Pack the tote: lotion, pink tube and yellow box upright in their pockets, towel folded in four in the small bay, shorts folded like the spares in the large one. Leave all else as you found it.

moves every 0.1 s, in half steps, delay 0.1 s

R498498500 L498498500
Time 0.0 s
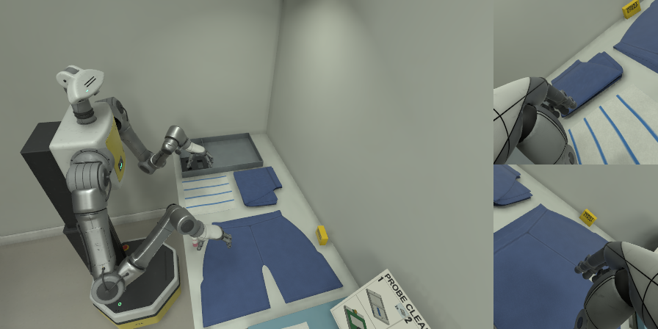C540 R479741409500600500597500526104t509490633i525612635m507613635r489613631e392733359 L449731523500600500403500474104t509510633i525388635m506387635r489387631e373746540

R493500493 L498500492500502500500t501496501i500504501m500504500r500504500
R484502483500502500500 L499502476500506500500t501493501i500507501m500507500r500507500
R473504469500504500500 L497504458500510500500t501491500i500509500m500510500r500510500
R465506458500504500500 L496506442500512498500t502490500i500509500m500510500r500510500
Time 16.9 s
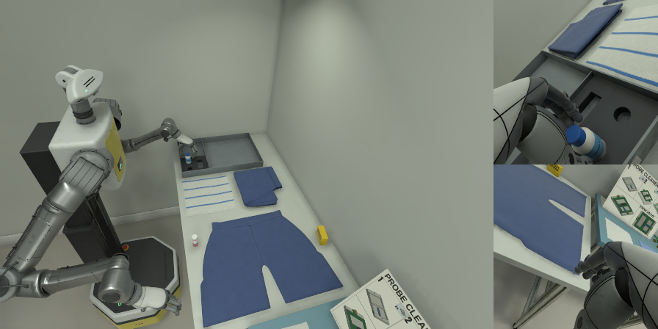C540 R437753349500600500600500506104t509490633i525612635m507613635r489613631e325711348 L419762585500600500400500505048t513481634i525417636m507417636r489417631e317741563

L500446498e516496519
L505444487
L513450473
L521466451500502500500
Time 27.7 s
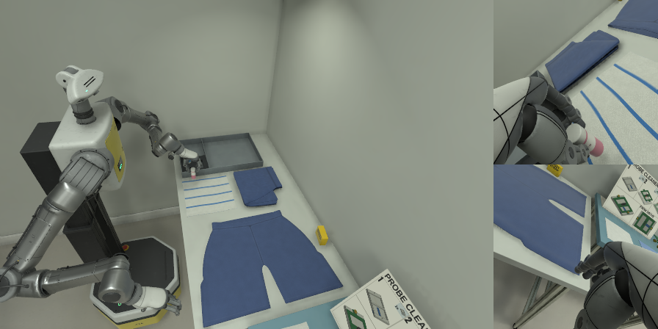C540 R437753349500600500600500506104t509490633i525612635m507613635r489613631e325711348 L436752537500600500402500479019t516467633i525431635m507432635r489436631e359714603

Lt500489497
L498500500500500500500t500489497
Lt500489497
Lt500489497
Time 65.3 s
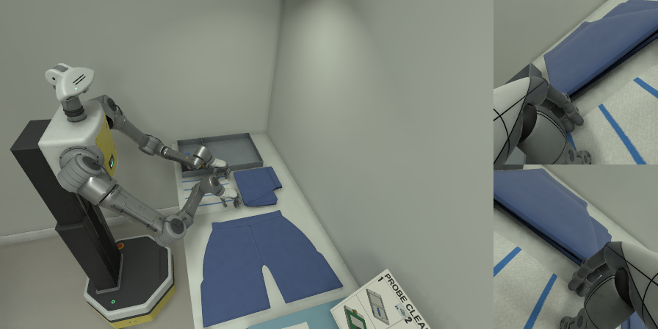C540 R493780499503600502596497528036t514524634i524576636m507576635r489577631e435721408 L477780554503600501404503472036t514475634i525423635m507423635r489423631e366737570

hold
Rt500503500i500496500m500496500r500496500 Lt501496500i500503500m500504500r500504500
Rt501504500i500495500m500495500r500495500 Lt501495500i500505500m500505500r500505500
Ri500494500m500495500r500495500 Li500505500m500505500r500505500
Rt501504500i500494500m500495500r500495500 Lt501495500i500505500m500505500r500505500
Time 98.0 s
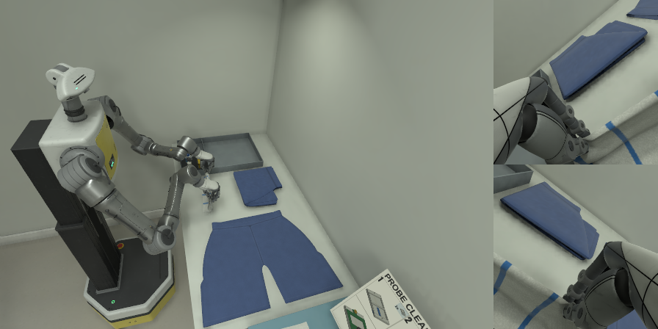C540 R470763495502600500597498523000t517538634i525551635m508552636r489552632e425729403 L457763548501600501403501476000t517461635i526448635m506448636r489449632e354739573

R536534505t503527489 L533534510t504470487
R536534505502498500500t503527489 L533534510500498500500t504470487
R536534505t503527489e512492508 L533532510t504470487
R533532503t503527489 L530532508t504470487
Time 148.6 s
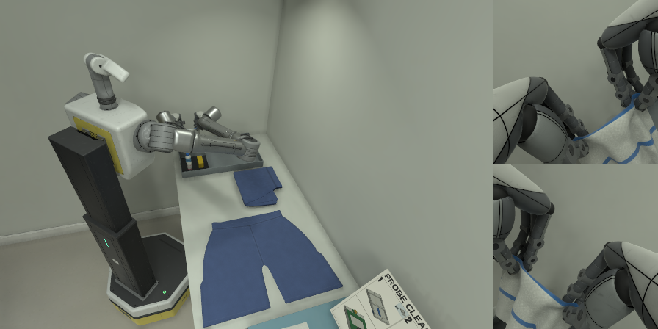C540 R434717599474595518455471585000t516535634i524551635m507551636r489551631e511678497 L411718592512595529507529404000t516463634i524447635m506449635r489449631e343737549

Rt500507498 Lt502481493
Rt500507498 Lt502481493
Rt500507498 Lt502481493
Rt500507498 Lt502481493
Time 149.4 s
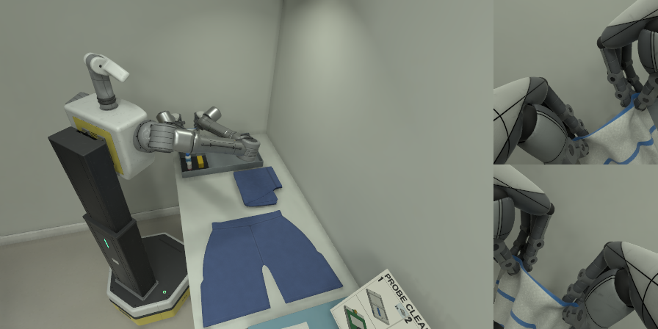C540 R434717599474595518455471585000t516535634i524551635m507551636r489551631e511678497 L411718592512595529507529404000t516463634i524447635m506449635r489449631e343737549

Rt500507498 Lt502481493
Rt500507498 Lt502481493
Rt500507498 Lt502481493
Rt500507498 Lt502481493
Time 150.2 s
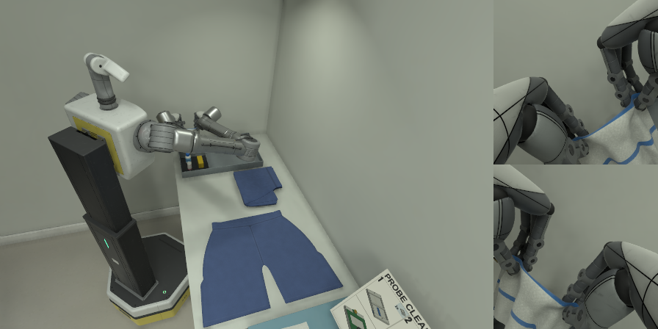C540 R434717599474595518455471585000t516535634i524551635m507551636r489551631e511678497 L411718592512595529507529404000t516463634i524447635m506449635r489449631e343737549

Rt500507498 Lt502481493
Rt500507498 Lt502481493
Rt500507498 Lt502481493
Rt500507498 Lt502481493
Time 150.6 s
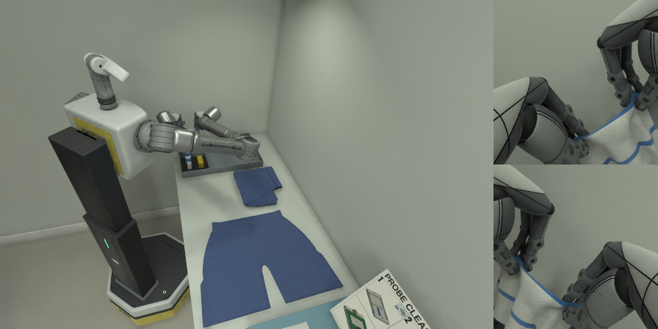C540 R434717599474595518455471585000t516535634i524551635m507551636r489551631e511678497 L411718592512595529507529404000t516463634i524447635m506449635r489449631e343737549

Rt500507498 Lt502481493
Rt500507498 Lt502481493
Rt500507498 Lt502481493
Rt500507498 Lt502481493
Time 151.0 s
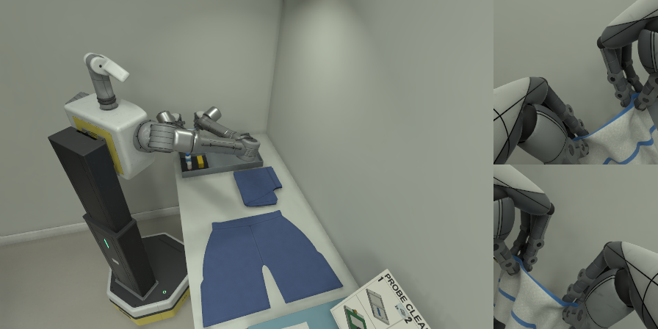C540 R434717599474595518455471585000t516535634i524551635m507551636r489551631e511678497 L411718592512595529507529404000t516463634i524447635m506449635r489449631e343737549

Rt500507498 Lt502481493
Rt500507498 Lt502481493
Rt500507498 Lt502481493
Rt500507498 Lt502481493
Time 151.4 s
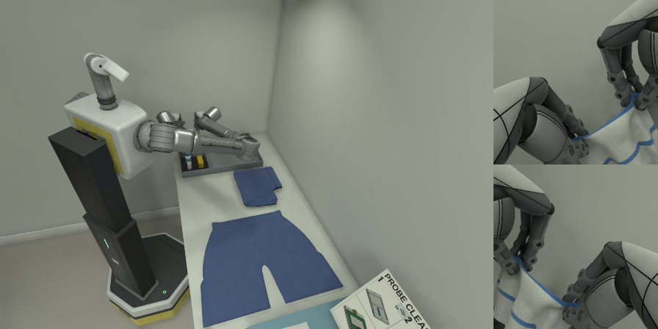C540 R434717599474595518455471585000t516535634i524551635m507551636r489551631e511678497 L411718592512595529507529404000t516463634i524447635m506449635r489449631e343737549

Rt500507498 Lt502481493
Rt500507498 Lt502481493
R498502498t500507498 L498500498t502481493
R499518504496500499500t500507498 L496518503496500499500t502481493
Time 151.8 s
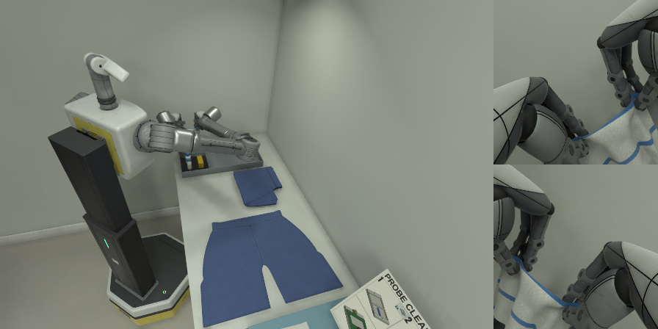C540 R434717599474595518455471585000t516535634i524551635m507551636r489551631e511678497 L411718592512595529507529404000t516463634i524447635m506449635r489449631e343737549

R498538513493500497500t500507498 L496536509493500497500t502481493
R498548519491498498500t500507498 L497546515491500496500t502481493
R500550518491498498500t501510497i499493497 L499548516491500496500t502481493
R499548515489500496500t501512497i498492497m499496498 L498552513489500496500t502481493e478508490
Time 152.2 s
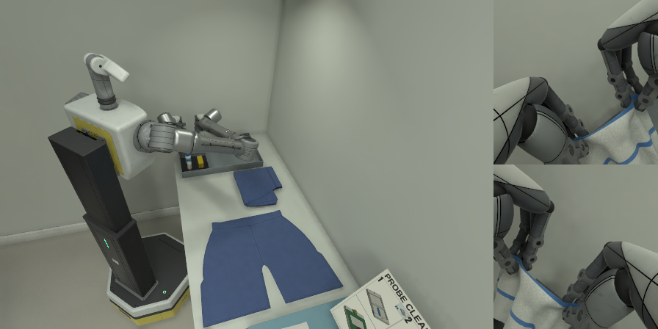C540 R434724601475596514454476586000t516535634i524551635m507550636r489551631e509679500 L411724594514596525508524403000t516463634i524447635m506449635r489449631e340738546

R495550507487500495500t501514495i497491496m499496497 L498552509487500495500t502481493
R495550505485500495500t501516495i497491496m499495497 L493552507485500495500t502481493
R495548507485500495500t501518494i497489495m500494497 L493550507485500495500t502481493
R495542507489500494500t502519494m500494497 L493544507487500495500t502481493
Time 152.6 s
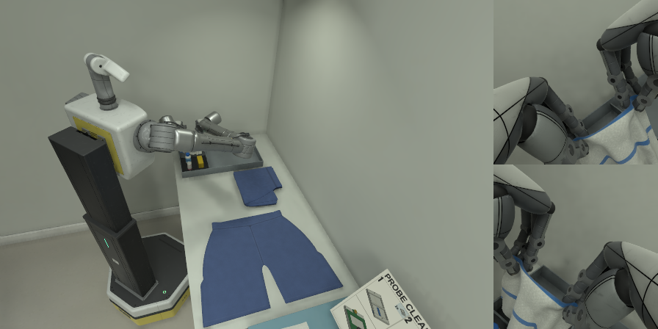C540 R434736603477597504454485587000t516536634i524551634m506550635r489551631e506681505 L412736596516597516508515401000t516463634i524447635m506449635r489449631e336740543

R493534507491500496500t502519493 L493538507491500496500t502481493
R495530507493500497500t501516494i497491496m500495497 L491532508493500497500t502481493
R496530509493500497500t501510497i498494497m500497498 L492530510493500497500t502481493e486500503
R493524524493502497500t500507498i498495498 L489524525493500497500t502481493e486498513
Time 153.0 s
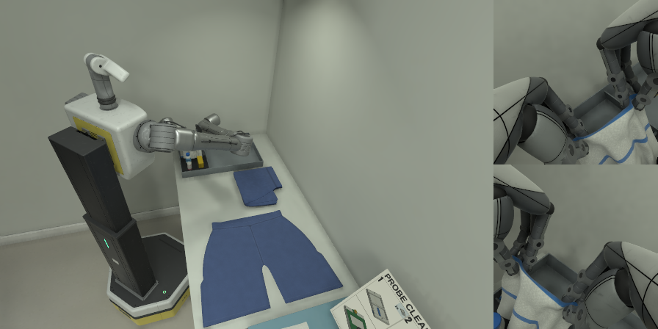C540 R434744605479598496453493588000t516536634i525550634m507551635r489551631e503682510 L411744597519598508509507401000t516463634i524447635m506449635r489449631e333741540

R486518542t500508498 L484518542496500499500t502481493e485494526
R482516551497500496500t501510497i497493497m499496498 L482516553496500499500t502481493e476488550
R482516553495500497500t501513496i497492497 L483516557t502481493e462482571
R482522551t501515495i497491496m499495497 L484522552498500498500t502481493e460480572
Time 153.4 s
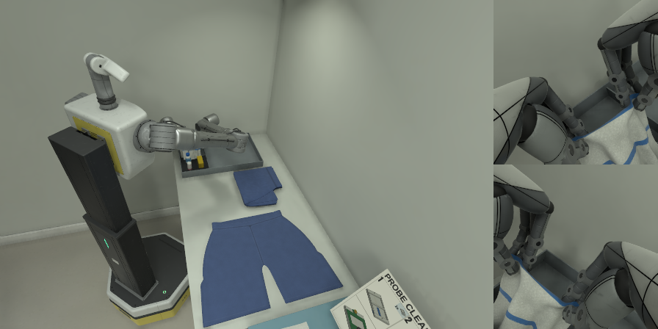C540 R432749612481598493454497589000t516536634i525550635m506551635r489551631e497683519 L409749605520598504509502400000t516463634i524447635m506449635r489449631e329740546

R483528546498500498500t501517494i497490495m500494497 L485528548495500497500t502481493e469484547
R484532542498500498500t502519493i497490495 L487532546t502481493e486492519
R486534542498500498500t502520493 L488532541498500498500t502481493e497498505
R489534535498500498500t502519493 L489534535498500498500t502481493
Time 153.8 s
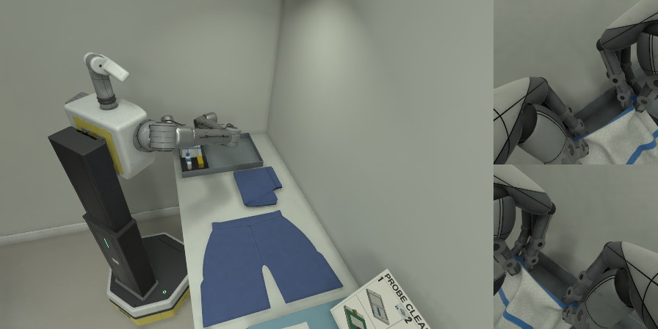C540 R428756623481598489453501588000t516536634i526549634m507550635r489551631e487684529 L406756616521598501509499400000t516463634i524447635m506449635r489449631e322737555

R490532531t502519493i495492496 L488534529496500499500t502481493
R489532527497502496500t502519493 L487534527496500499500t502481493
R491532524t502518494 L491536524498500498500t502481493
R493528518500500498500t501518494i495490496 L491530518t502481493
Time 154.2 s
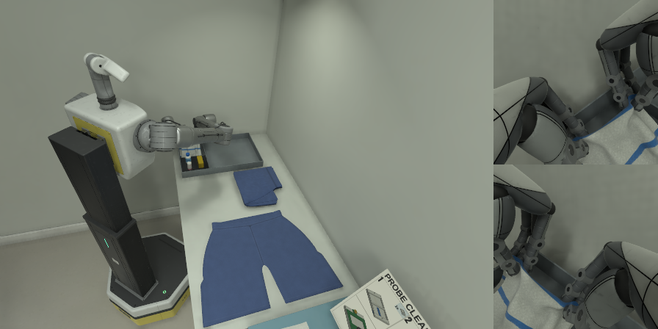C540 R426763630482597487454504588000t516537633i527550634m507551635r489551631e477686536 L404763623521598498509496400000t516463634i524447635m506449635r489449631e321737556

R496522511500500498500t501518494 L492522512500500498500t502481493
R497518507500500498500t501516495i496491496 L496516509t502481493
R497516507t500510497i497494497m499496498 L497516507t502481493
R499510504500500500500t500507498i497496498m499497498 L497510505500500500500t502481493
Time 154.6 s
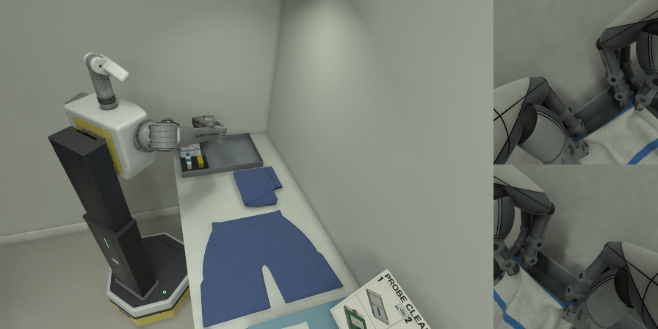C540 R425769634483597485454505588000t516537633i526550634m507551635r489551631e470689540 L402769627522597497508495400000t516463634i524447635m506449635r489449631e319737556

Rt500507498 Lt502481493
Rt500507498 Lt502481493
Rt500507498 Lt502481493
Rt500507498m500497499 Lt502481493
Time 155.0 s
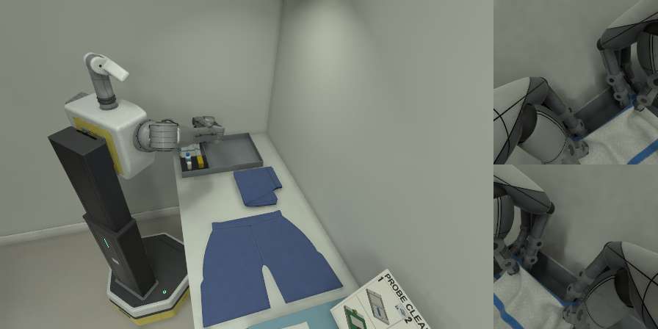C540 R425771635483597485453505588000t516536634i525551635m506551635r489551631e467689540 L402771628522597497508495401000t516463634i524447635m506449635r489449631e319737556

Rt500507498 Lt502481493
R501496496t500507498 L502498498t502481493
R503496495t500507498 L503498495t502481493
Rt500507498 Lt502481493
Rt500507498 Lt502481493
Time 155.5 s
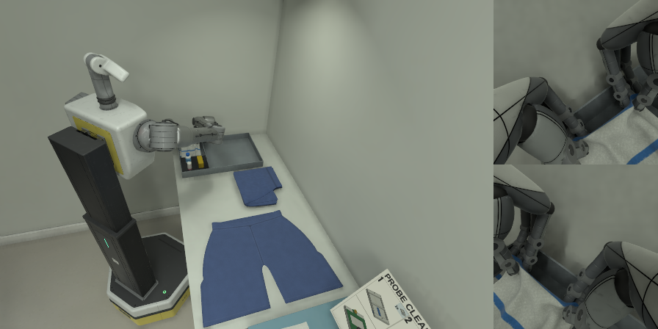C540 R425771635483597485454505588000t516536634i524551635m507551635r489551631e468689540 L402771627522597497508495400000t516463634i524447635m506449635r489449631e320737556

Rt500507498 Lt502481493
Rt500507498 Lt502481493
Rt500507498 Lt502481493
Rt500507498 Lt502481493
R501496494t500507498 L499496496t502481493
R504480481502500500500t500507498 L505480483t502481493
R510460461504500501500t500507498e563482469 L511460463504500501500t502481493
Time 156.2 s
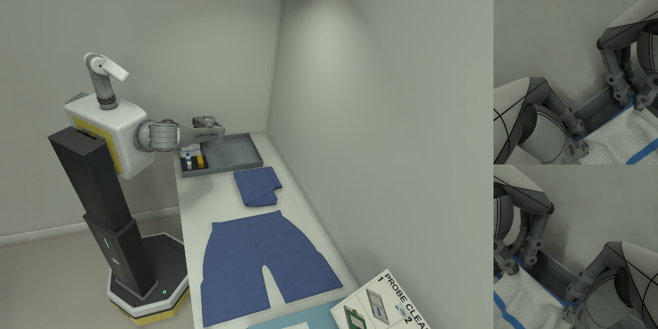C540 R426769633483598486454505588000t516536634i524551635m507551635r489551632e470689539 L403769626523597497508495400000t516463634i524447635m506449635r489449631e320737556

R518448447507500503500t501509497i499493497e579478457 L514448448507500503500t502481493
R519446441507500503500t501512497i498492497m499496498e576480452 L513446446507500503500t502481493
R517446443505500503500t501514496i497491497 L514448448505500503500t502481493
R516448448504500501500t501516495i496490496m499495497 L514448450505500503500t502481493e514496507
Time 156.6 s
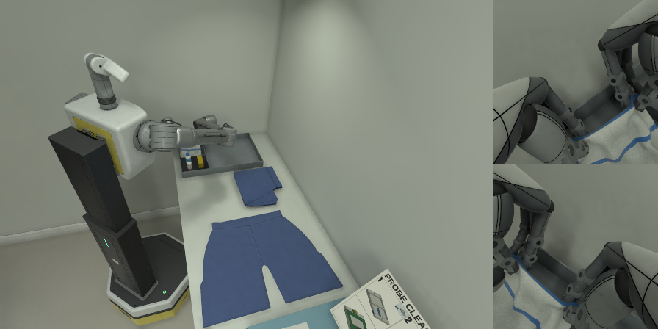C540 R429760624482598490454501589000t516536634i525551635m506551635r489551632e484685531 L405760617522598501509499400000t516463634i524447635m506449635r489449631e321739553

R516448448504498501500t501518494i497489495m500494497 L515448452504500501500t502481493e507490525
R516448448503498504500t502518493 L513450452504500501500t502481493e512492520
R516448450503500504500t502518494 L514450450502500502500t502481493e526496507
R516448450502500502500t501518493m499494496 L514448450502500502500t502481493
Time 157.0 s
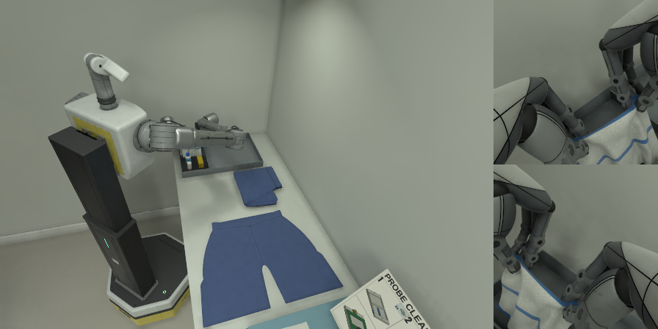C540 R432749614481598494454497589000t516537633i527550634m507551636r489551632e496682521 L409749607521598505509503400000t516463634i524447635m506449635r489449631e323738554

R514458456502500502500t501518493 L512458457503500504500t502481493
R510472467502498502500t501518493 L509474465503500504500t502481493
R507482472502498502500t501518494 L507482472502500502500t502481493
R505484474502500502500t501518494 L505484474502500502500t502481493
